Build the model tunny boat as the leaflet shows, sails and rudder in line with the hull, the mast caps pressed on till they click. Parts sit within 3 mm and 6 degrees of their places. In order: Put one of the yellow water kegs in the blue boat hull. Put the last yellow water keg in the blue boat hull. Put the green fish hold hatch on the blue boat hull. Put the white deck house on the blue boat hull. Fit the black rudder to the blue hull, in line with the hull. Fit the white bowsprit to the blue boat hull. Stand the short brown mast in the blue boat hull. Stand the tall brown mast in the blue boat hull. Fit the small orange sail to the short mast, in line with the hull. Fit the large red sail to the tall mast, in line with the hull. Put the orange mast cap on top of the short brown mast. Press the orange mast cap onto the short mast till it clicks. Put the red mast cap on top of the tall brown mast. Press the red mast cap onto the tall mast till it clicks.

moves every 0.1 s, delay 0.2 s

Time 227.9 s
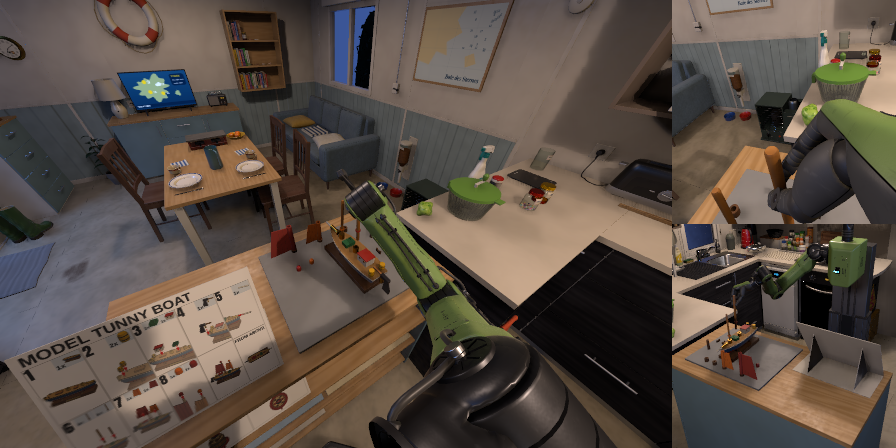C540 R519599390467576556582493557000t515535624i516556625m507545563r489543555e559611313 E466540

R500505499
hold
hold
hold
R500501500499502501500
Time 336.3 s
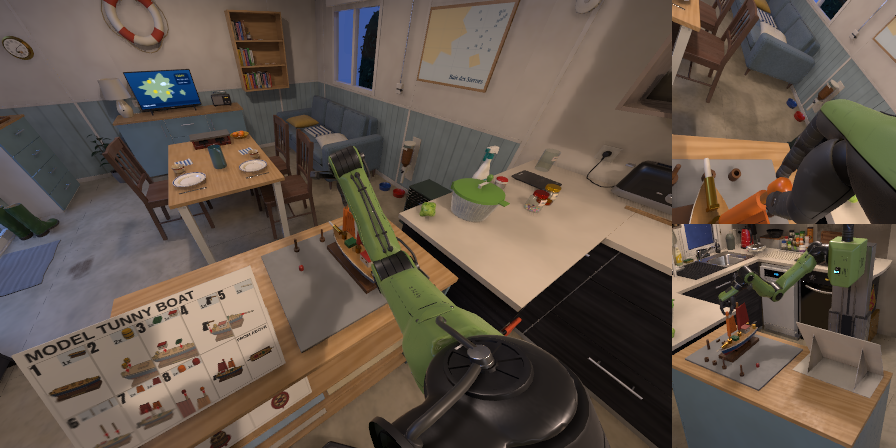C540 R509603406506599510510490599006t515532624i515560626m506545563r490543556e533601327 E466540

Rt500497500i500502500
Rt500496500i499504500
Rt500493500i499508500m500500502r500499502
Rt500493500i499509500m500499505r500499505
Rm500497506r500498507
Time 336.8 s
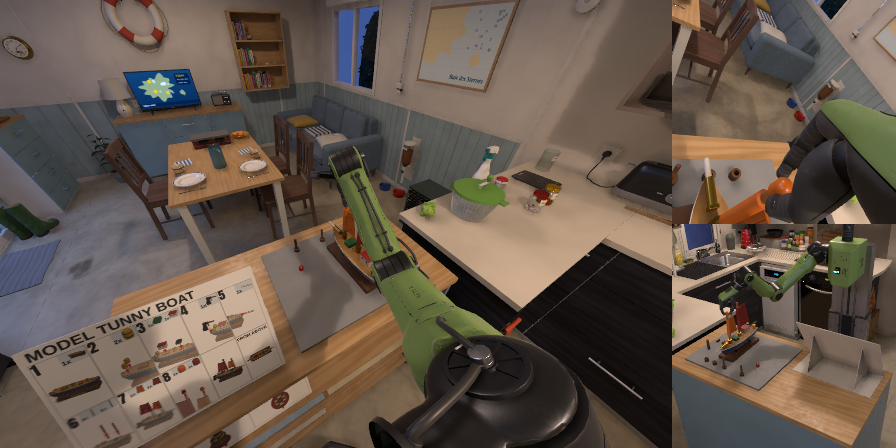C540 R509604406506599510510490599011t515529625i515563626m506545563r490543556e533601327 E466540

Rm500499506r500498506
Rm500501504r500499505
Rm500501504
Rm500500502r500500502
Rm500500502
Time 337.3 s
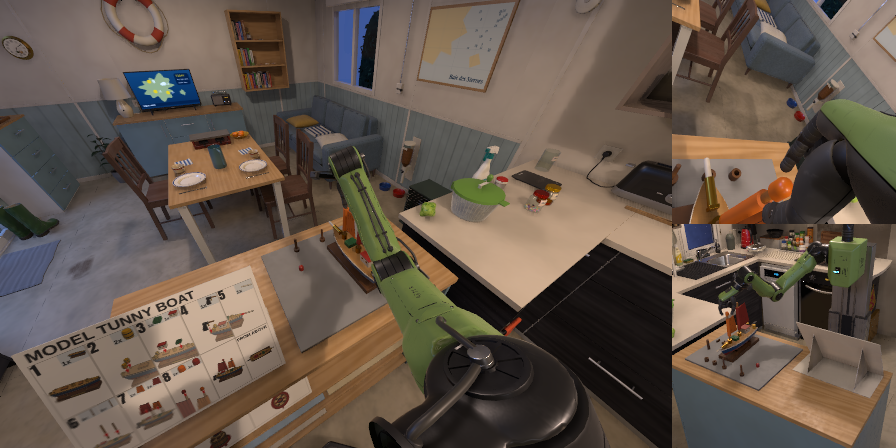C540 R509604406506599510510490599021t515522625i514572626m506543570r490540564e533602327 E466540

Rm500500502
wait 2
R500497500
R501491499
R502486499
R502486499
R501490499500501500500
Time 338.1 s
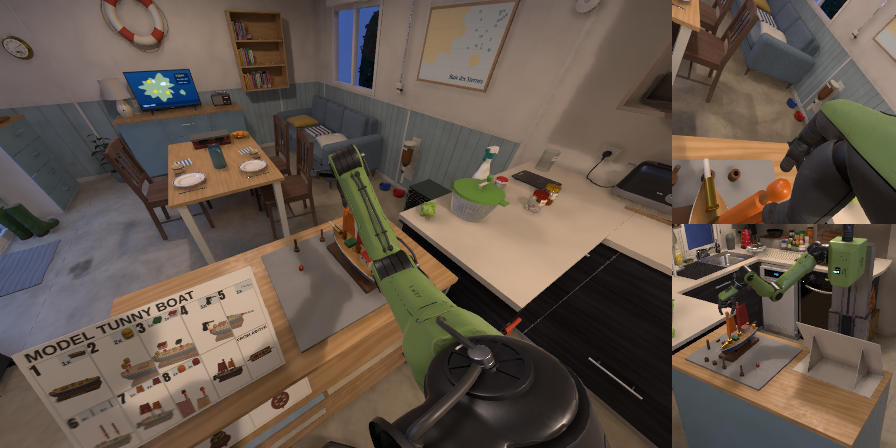C540 R509602406506599510510490599022t515522625i514572626m506543574r490540566e533601327 E466540

R501495499
R500498500
R500500500500500500500
Rt501506500i501492500
hold
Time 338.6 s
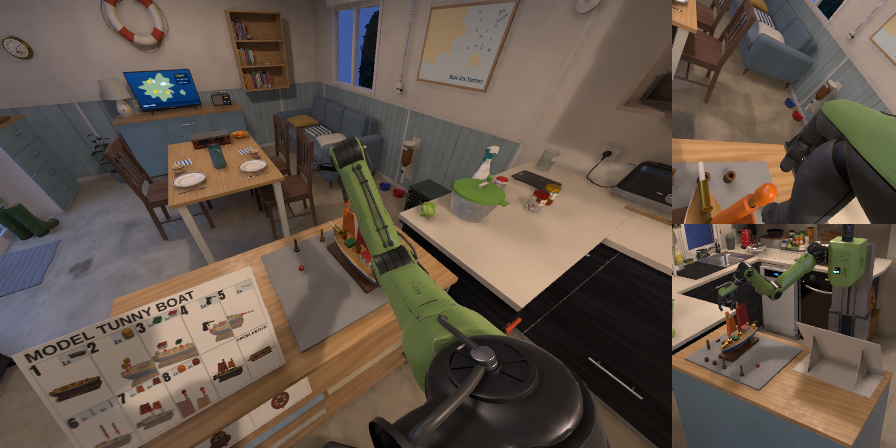C540 R509598406506599510510490599022t515522625i514572626m506543574r490540566e533599329 E466540

Rt500506500i500492500
Rt500505500i501492500
Rt500505500i501492500
Rt500505499i501493499
Rt500505500
